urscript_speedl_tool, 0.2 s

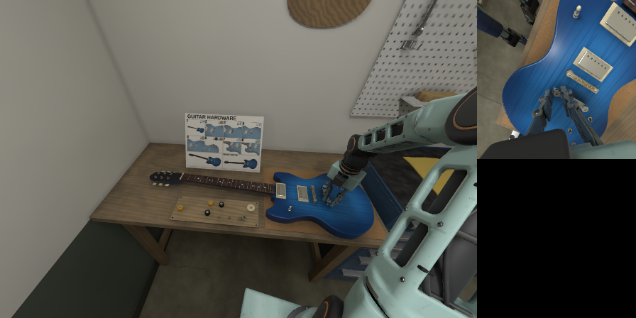R 385 598 412, 0 100 0, -60 0 80, 22. Base. Head 15 42. Camera 687, 0 67 74, 100 0 0

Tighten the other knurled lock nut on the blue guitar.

speedl(in_tool([-0.003, 0.000, 0.001, -0.01, -0.02, -0.86]), a=5)
rq_move(215)
set_base([0.000, 0.000, 0.00])
set_head([0.00, 0.00])
